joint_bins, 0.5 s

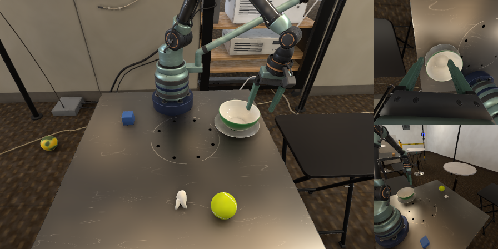R joints -51 19 107 61 -125, 234 291 138, -8 -10 -99, -6 -99 11, 64. Camera 831 25 570, -77 3 -64, 4 100 0

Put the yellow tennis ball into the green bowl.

187 106 171 42 67 238
